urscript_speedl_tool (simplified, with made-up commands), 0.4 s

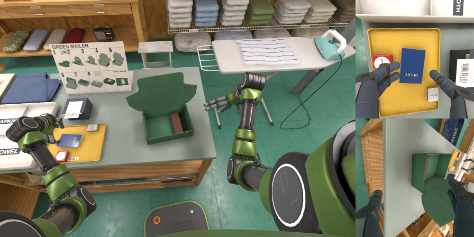R 193 695 495, -69 73 -1, -69 -66 -31, 126, tips 0 -75 146, 12 74 147, -12 74 147. L -596 750 380, -17 98 10, 6 -9 99, 59, tips 0 39 145, 12 -37 147, -12 -37 147. Base. Camera 850, 0 85 53, 100 0 0

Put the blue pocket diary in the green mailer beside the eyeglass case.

right: speedl(in_tool([-0.001, 0.000, 0.001, 0.00, 0.00, 0.00]), a=5)
right: rq_move(0)
right: set_thumb([0.000, 0.000, 0.000])
right: set_index([0.000, 0.000, 0.000])
right: set_middle([0.000, 0.000, 0.000])
left: speedl(in_tool([-0.023, -0.009, 0.139, 0.16, -0.14, 0.01]), a=5)
left: rq_move(85)
left: set_thumb([0.000, 0.017, 0.000])
left: set_index([0.000, -0.020, 0.000])
left: set_middle([0.000, -0.020, 0.000])
set_base([0.000, 0.000, 0.000])
